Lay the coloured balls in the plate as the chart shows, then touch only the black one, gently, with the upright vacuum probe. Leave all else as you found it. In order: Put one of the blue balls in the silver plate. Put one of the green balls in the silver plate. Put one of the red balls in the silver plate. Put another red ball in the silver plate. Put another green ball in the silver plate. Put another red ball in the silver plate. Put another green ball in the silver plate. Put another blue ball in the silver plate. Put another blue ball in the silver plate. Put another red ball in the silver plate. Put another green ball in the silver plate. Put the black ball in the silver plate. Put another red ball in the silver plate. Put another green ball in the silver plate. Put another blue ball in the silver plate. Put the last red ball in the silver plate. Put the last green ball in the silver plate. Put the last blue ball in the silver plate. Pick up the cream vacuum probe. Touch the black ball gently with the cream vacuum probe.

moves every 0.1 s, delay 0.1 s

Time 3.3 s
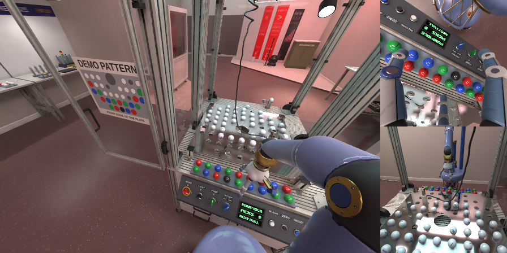C539 R574649324500600499406500534142t500418647i571541647m429541647e555537262 E520539

Re504486510
R500499500e503488508
R500499500e502490507
Re502493506
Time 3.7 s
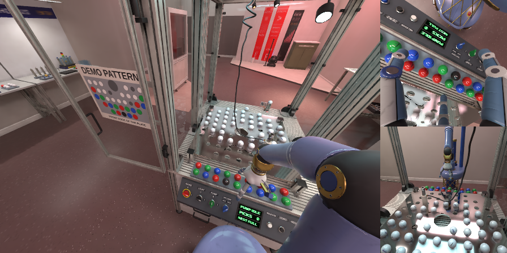C539 R574656324500600499406500534142t500418647i571541647m429541647e557537267 E520539

hold
Re501496502
hold
R500499500
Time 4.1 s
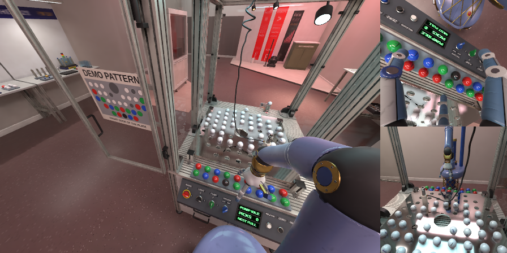C539 R574658324500600499406500534142t500418647i571541647m429541647e557538268 E520539

hold
hold
B503501500
B510505500
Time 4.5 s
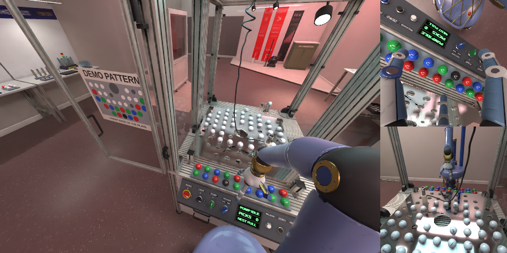C539 R574658324500600499406500534142t500418647i571541647m429541647e557538269 E520539

B520510500
B529514500
B535517500
B537518500
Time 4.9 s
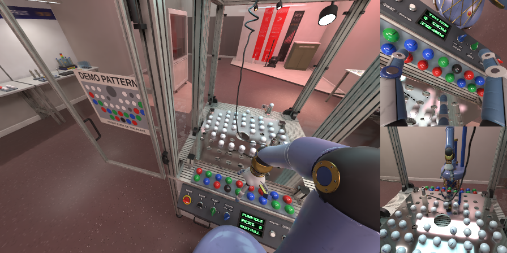C539 R574658324500600499406500534142t500418647i571541647m429541647e558538266 E520539

B535517500
B529515500
B521511500
B511505500
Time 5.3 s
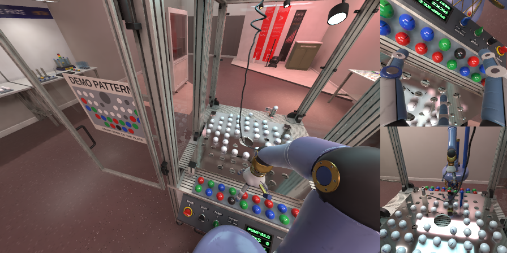C539 R574658323500600499406500534142t500418647i571541647m429541647e558538267 E520539

hold
hold
hold
hold
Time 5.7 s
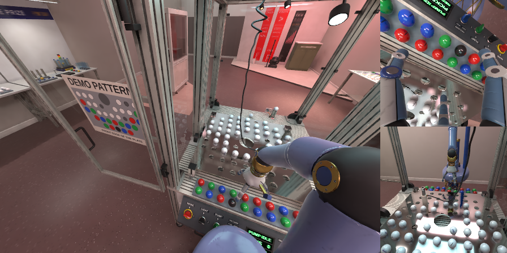C539 R574658324500600499406500534142t500418647i571541647m429541647e557538269 E520539

hold
hold
hold
R502498497t500502500i499499500m501499500
R505495495t500507500i494497500m506497500
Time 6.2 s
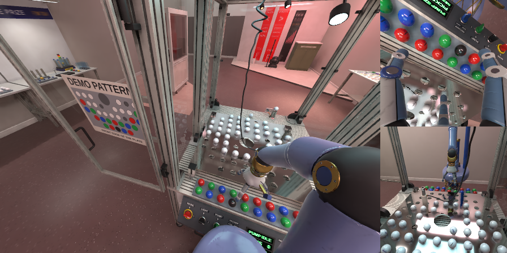C539 R574658324500600499406500534142t500418647i571541647m429541647e557538268 E520539

R506494494t500512500i490494500m510494500
R506494494t500511500i490495500m510495500
R506496493500499500500t500509500i491495500m509495500
R507498492500498500500t500506500i491495500m509495500
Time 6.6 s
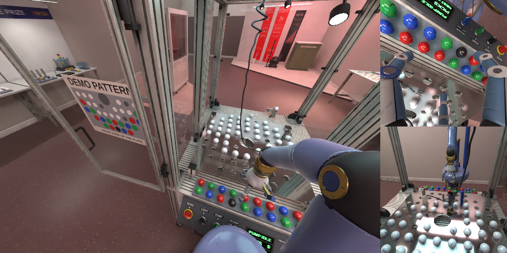C539 R576656321500600499406500534125t500430647i561535647m439535647e557537265 E520539

R508501491500496500500t500504500i491495500m509495500
R509504490500495500500t500505500i491495500m509495500
R510506490500494500500t500507500i491495500m509495500
R509506490500493500500t500508500i491494500m509494500
